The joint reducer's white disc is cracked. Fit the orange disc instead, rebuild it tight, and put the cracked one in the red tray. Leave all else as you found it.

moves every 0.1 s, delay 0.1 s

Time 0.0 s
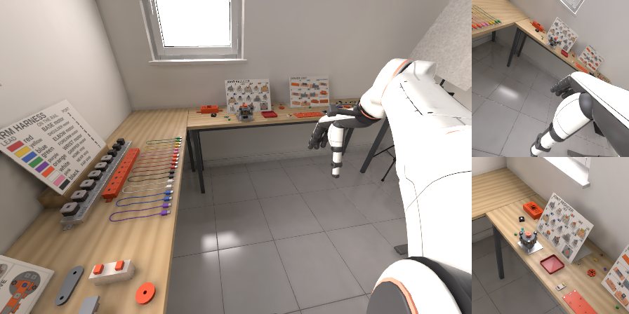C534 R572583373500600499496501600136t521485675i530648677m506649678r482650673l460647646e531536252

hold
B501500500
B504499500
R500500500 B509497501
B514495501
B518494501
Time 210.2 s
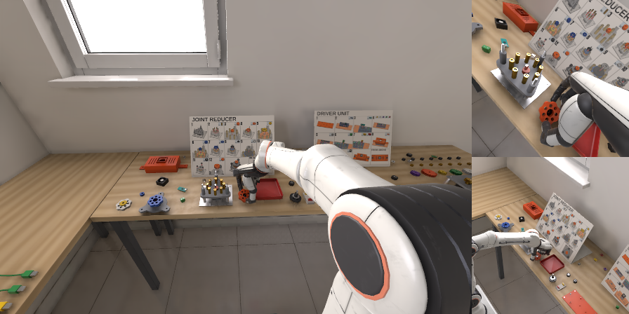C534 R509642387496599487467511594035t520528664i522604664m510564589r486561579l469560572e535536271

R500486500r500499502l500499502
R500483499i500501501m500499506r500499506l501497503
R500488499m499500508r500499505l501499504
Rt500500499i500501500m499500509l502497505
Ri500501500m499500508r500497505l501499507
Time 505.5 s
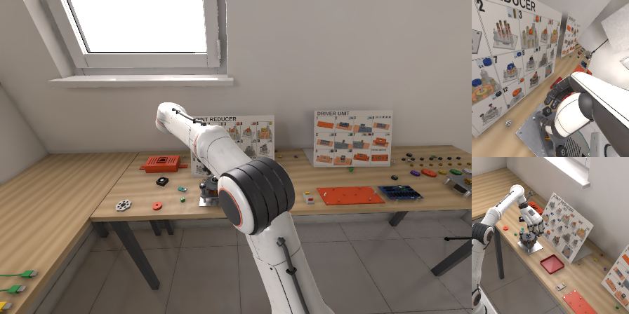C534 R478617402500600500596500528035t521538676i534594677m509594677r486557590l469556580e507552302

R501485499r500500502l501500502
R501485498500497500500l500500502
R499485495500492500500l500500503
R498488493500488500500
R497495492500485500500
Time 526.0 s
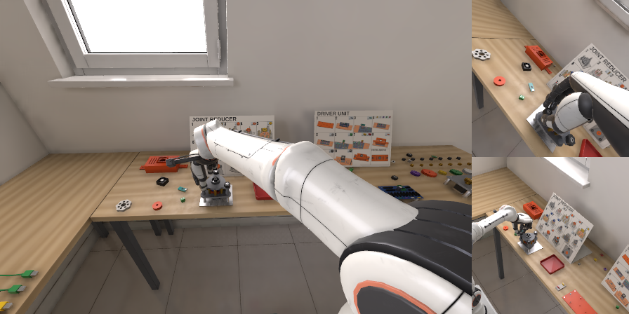C534 R467618380500600500464500593019t521547677i534585678m510590680r486557594l469555585e534536263

R502501498499524500500
R503502498499527499500m498487497
R503502499499530499500t500504499i499498499m497489495
R504502498499536498500t501515496i498493498m497483493r500501497l501501497
R506503498498538498500t503526491i498488496m496477489r500500496l501501496
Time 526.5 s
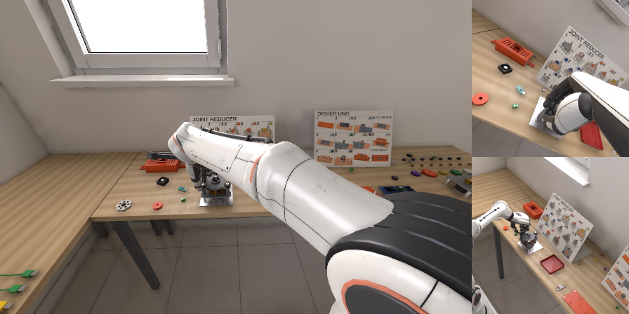C534 R466617380497600501510499600018t521549676i533583677m512593682r486557594l469555585e532536265

R508503498498527497500t503525491i498488496m495474488r500500496
Ri499493497r500500496l501501496
R511503495498505497500t501514494r500500496
Rt501515494i499493498m494473488r500500496l501501497
R512503495t501515494r499501496l500501497
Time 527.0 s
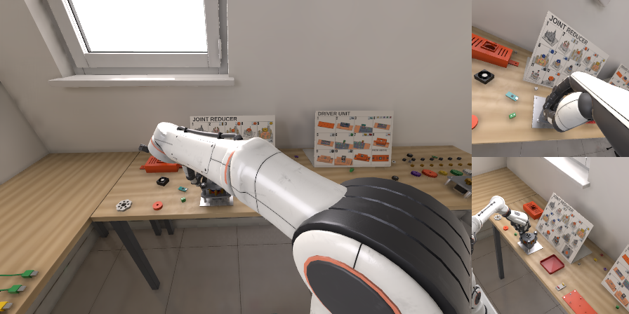C534 R465617381497600502536499593001t523562672i532576675m514593682r486557587l470557578e527536270

Rr499501496l500501497
Rt501516493i498492497m494472488r499501496l500501497
Rr500501497l500501497
Rr500501497l500501497
Rt500516494
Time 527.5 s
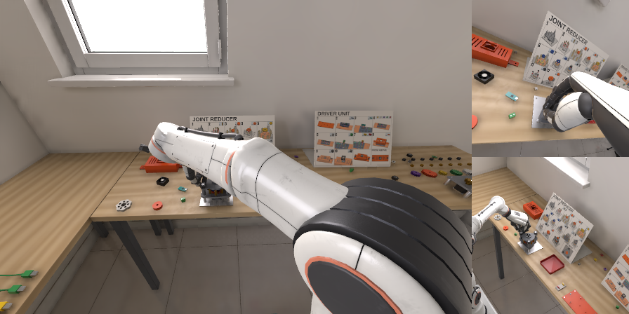C534 R465617381497600502536499593001t524562672i532576676m515592682r486558581l469559574e527536270

R511501495t499507497i500498499m494479490r500500502l501499502
R511499495497501497500t498490502i501509501m495491494r500499505l502497508
R512499495498486497500t497478504i502517502m496501496r500499511l501498506
R512499496499470497500t497476504i501516502m496502496r500499507l501498508
R511498497500466497500t497479503m495500495l500499506
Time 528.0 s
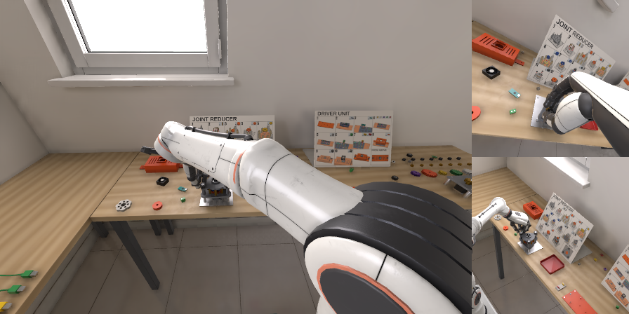C534 R466617380498600500519500598022t523548675i533588677m515595681r486557588l470557579e529536268

R509497500501472498500t499493501m495498496r500500503l500498504
R507497501501476499500t500500501r500500503l500500502
R502498500501476500500t500503500m498500501l500500501
R501500500501483500500r500500502
R502503500501493501500m500500501
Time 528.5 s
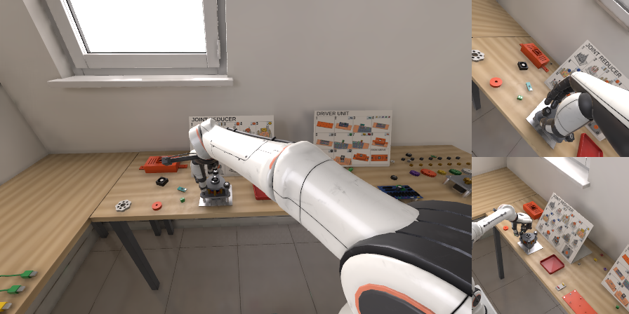C534 R467617380500600500466500594035t521538677i533594678m509594677r486557593l470556585e534536263

hold
R501501500500500500500
hold
hold
hold
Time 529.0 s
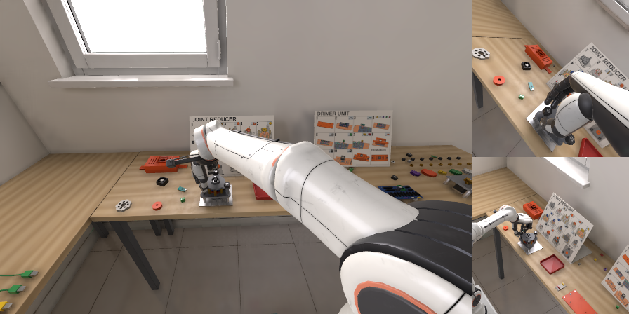C534 R467618380500600500463500593034t521539677i533594678m509594677r486557594l470556585e534536263

Rm500500501
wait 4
Rm500501500
hold
hold
Rt500505500i500496500m500496500
hold
Rt500505500i500496500m500496500
Rt500505500i500495500m500496500
Rt500505500m500501500
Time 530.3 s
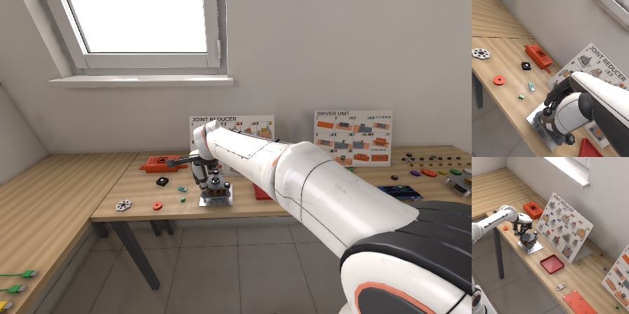C534 R467618380500600500463500593025t521544677i533590678m509590677r486557594l470556585e534536263

Rt500505500i500495500
Rt500505500i500501500
Rt500502500i500501500
R500500499500506500500t501510497i499493498m500495499r500501498l501500498
R500501499500516500500t502520493i498487496m500490497r500500496l501500496
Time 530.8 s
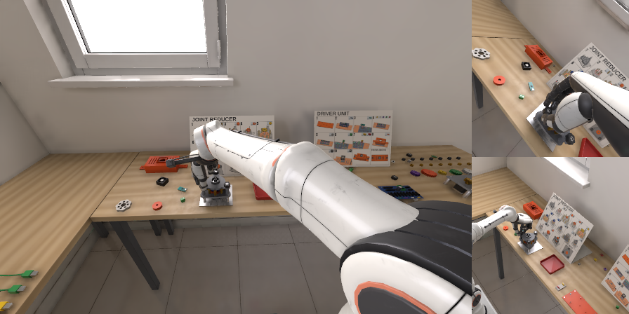C534 R467618380500600500464500593019t521549677i534588678m509591677r486557594l470556585e534536263

R500501499500522500500t503522492i498486496m499490496r500500496
R500501499500524500500t504524491i498487495m499490496r500500496l501501496
R500501499499528500500t505527489i497485495m499488495r499500496l501501496
R500501500499535500500r499500496
R500501500499538499500t506527490r500501496l500501497
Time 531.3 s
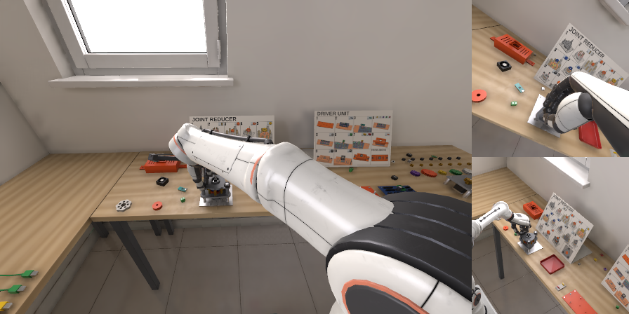C534 R467618380499600500510500599014t519552676i534585678m508588676r486557587l470557579e532536265

R500501500499526499500t507527490r500501496l500501497
hold
Rt510527490r500501496l500501497
hold
R502500499500501500500
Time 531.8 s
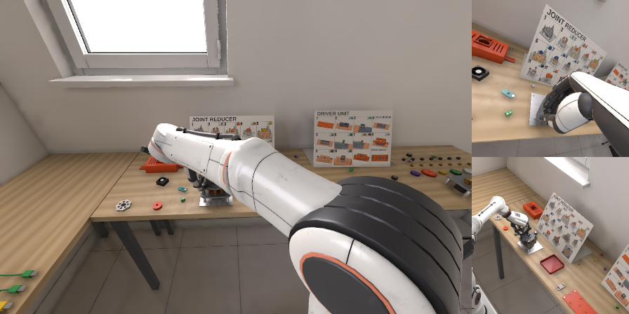C534 R467618380500600500539500592013t517552675i534584678m508588676r486558582l469558574e526537271

Rt511527490i497486495r499502499l500501499
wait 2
Rt506515495i498492497m500493498
Rt500501500i500499500m500499500r500499500
Rt500499500i500501500m500501500
Rt500499500i500502500m500502500
Rt501499500i499502500m500502500
Rt501498500i499503500m500503500
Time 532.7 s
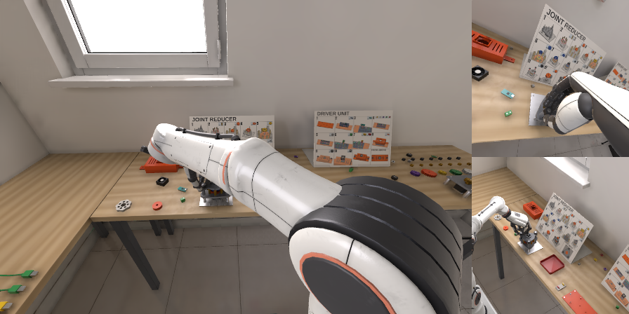C534 R467618380500600501539499592018t516549676i535587678m508589676r486559580l469559573e526537271

Rt502490500i499507500m500509501r500499503l501498503
Rt503490500i499508500m500511502r500499509l500499505
Rt503493500m501512502r500499508l501497507
Ri500501500m501512503l500499503
R502501500499492500500m501511503r500500503l500500502
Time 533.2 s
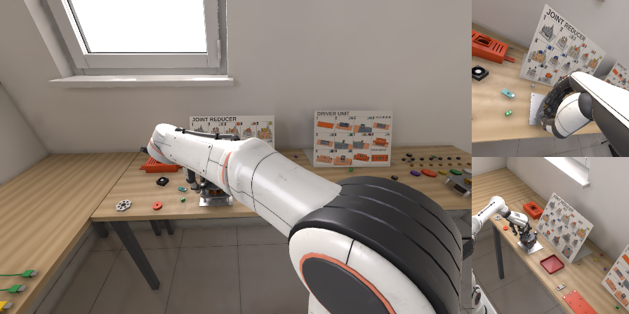C534 R467618380500600501540499592035t520539676i533595678m509596676r486557588l469557579e526537271

R503501500499475500500t501500501m500511503r500500503l500500502
R503500500500463501500r500500503
R503500500500465501500m500508503r500500503l501500502
R502501500501472501500l501500502
R501501501501475502500m500504502r500500502l501500502
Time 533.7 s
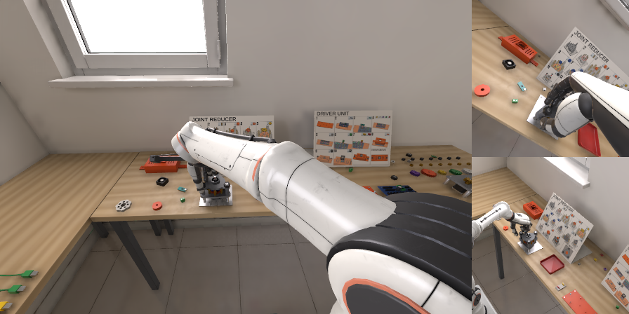C534 R467618380502600500490501600038t521539677i534594678m509603678r486557593l469557582e532536265

R502501501500476502500m500503502
R502501501500485501500m501502502l500499502
R501501500500495501500m501500501
Rm500493499
Rm500492498
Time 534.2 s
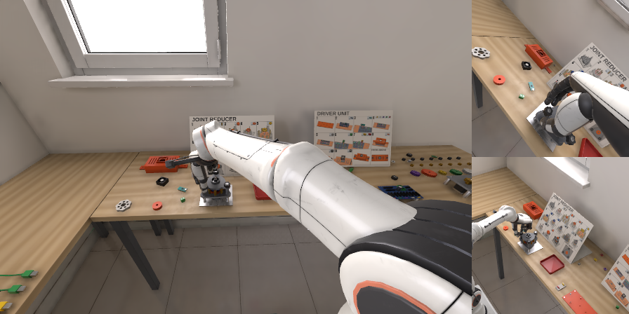C534 R467618380501600500463500593039t521539677i534594678m509605680r486557594l469556584e534536263

R501499500500500501500m500492498
Rm500494499
Rt500505500i500496500m500495500
R501499499m500495500
Rt500505500i500496500m500494500
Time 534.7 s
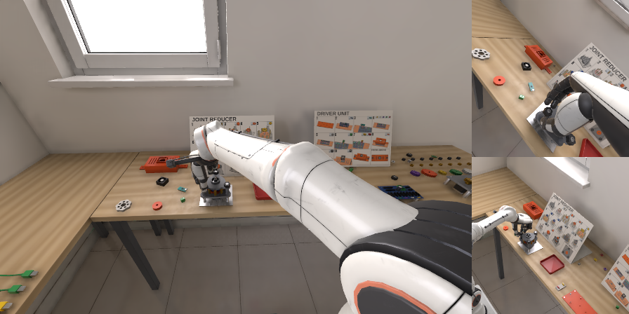C534 R467618380500600500463500593031t521542677i534592678m509595678r486557594l469555585e534536263

Rt500505499i500496500m499494499
Rt500505500i500496500m499493499
Rt500504500i500495500m499492499
Rt500499500i500495500
Ri500495500m500491498
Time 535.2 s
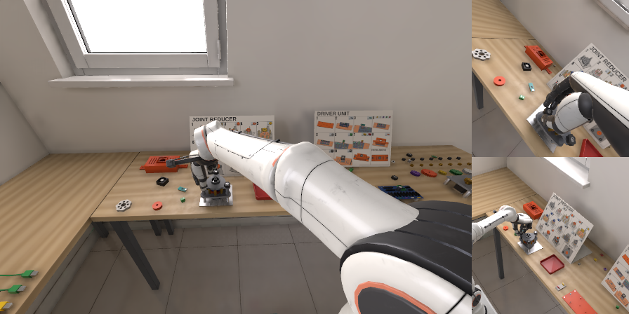C534 R467618380500600500463500593020t521547677i534586678m509592680r486557594l469555585e534536263

Ri500500499m500490498
Ri500501500
R502500498499505500500m499490498
R502501498499515500500m499489497
R502501498499523499500i500499500m499493497
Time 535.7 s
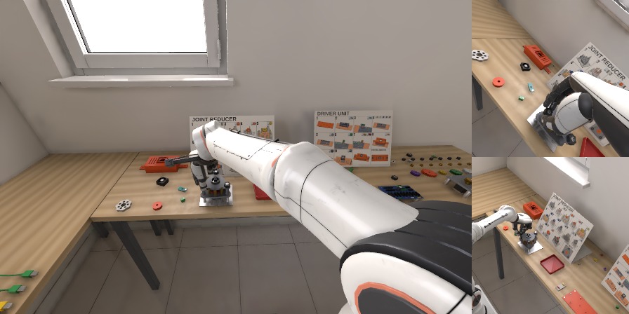C534 R467618380499600500468500595021t521546677i534586678m510589681r486557594l469555585e534536263

R502502498499527499500t501511497i499494498m498488494r500500498l501500498
R503503498499530499500t502522493i498489496m497482491r500500496l501501496
R504503498499536498500t503530489i497486495m496476489r500500496
R506503499498539498500t503526490r500500496l501501496
R508503498498527498500r500500496l501501497
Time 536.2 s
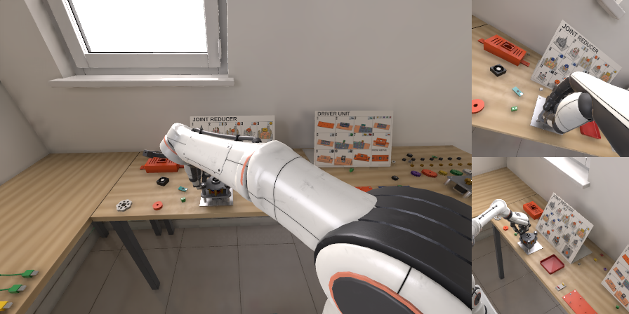C534 R465617380497600502523499597007t521556674i531573674m513595682r486557590l470556581e531536267

R511504497498512497500t502517493i500497499r500500496l501501497
Rt502514495i500497499m495474489r500501496l500501497
Rt502510497i500499500m495477491r500501496l500501497
Rt501506499i500500501m495478492l500501497
Rt500501500i501502501m495481493r499502498l500500499
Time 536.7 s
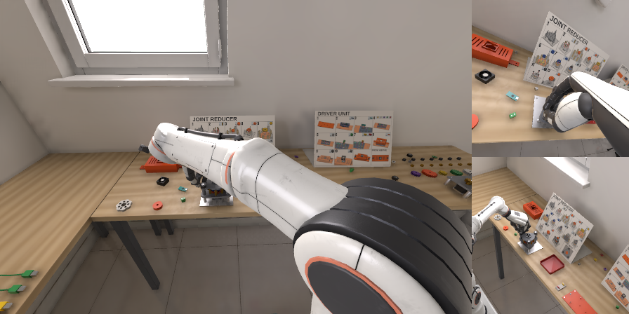C534 R465617381497600502536499593003t523560673i532575675m514593682r486558584l470558576e527536270

Rt499496501i501504501m495483494r499501500l500499501
Rt499495501i501505501m495485494r500500503l500499503
Rm496485494
R511502495t499494502i500504501m494488495r500500503l501499502
R511500495498503497500t498489502i500509501m495495495r500499506l501498504
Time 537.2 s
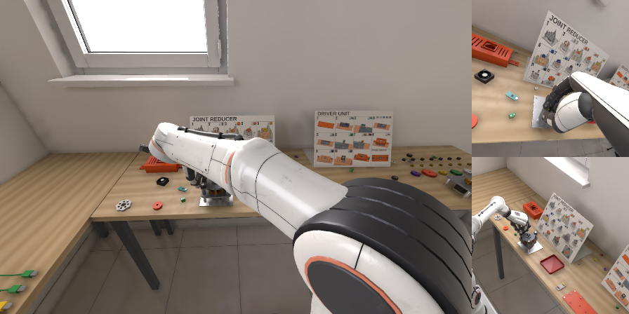C534 R465617381497600502536499593010t523555674i533580677m515593682r486558586l469557578e527536270

R511499496498488497500t498485502i500513501m494501496r500499507l501498505
R512499497499471497500t499488501r500499506l501498504
R512498498500466497500m494499496l500500503
R510497500501472498500m495498496
R508497501501476499500m495497497
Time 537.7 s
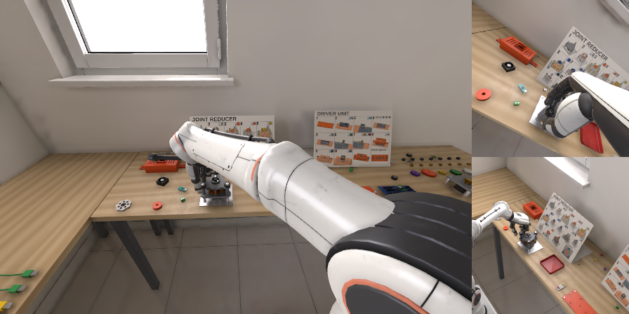C534 R466618379499600499493501600034t521540677i533593678m512596679r486557593l470555584e532536265

R507497501501478499500m496496498l500500501
R502499501501482500500m500500501
R501502501501491500500
R501503500
Rm501500501
